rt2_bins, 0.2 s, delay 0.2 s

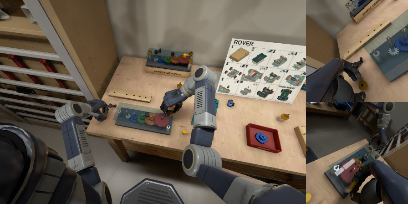R 476 7 83, 0 0 -100, -33 94 0, 17, tips 15 30 124, 24 63 125, 6 61 124, -10 40 62, -21 40 56. L 412 346 33, 0 0 -100, -100 1 0, 34, tips 15 -23 125, 24 -71 125, 6 -72 126, -10 -40 66, -21 -39 60. Base. Head 12 55. Camera 104 16 685, 56 12 -82, 21 -98 0

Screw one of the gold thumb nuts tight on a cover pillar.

0 127 128 128 128 127 67 250 128 128 128 128 128 128 128 128 128 128 128 127 128 129 127 128 128 128 128 128 128 165 128 128 128 128 128 128 128 128 128 128 128 128 128 128 128 128 128 128 128 128
